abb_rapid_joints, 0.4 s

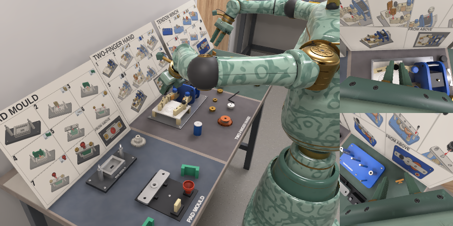R joints 81 58 -75 67 -99 74 -66, 622 -400 885, 33 37 -87, 75 -67 0, 44. L joints 106 43 -110 103 -133 63 39, 596 188 899, 48 -13 -87, -26 -97 0, 15. Torso joints 273. Base. Camera 67 1092 1539, 40 -71 -58, -87 -49 0
T_ROB_R: MoveAbsJ [81.2,57.9,-75.0,67.4,-98.6,74.2,-66.2], vmax, fine, tool0;
T_ROB_R: g_MoveTo 43.5;
T_ROB_L: MoveAbsJ [105.6,43.3,-110.4,103.2,-132.6,62.7,39.3], vmax, fine, tool0;
T_ROB_L: g_MoveTo 14.5;
Set_torso [272.8];
Set_base [0.0,0.0,0.0];

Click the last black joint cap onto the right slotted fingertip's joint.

T_ROB_R: MoveAbsJ [78.5,57.0,-74.8,65.9,-97.8,71.3,-66.8], vmax, fine, tool0;
T_ROB_L: MoveAbsJ [105.6,43.3,-110.4,103.3,-132.7,62.7,39.3], vmax, fine, tool0;
T_ROB_L: g_MoveTo 0.0;
Set_base [0.0,-0.1,0.0];
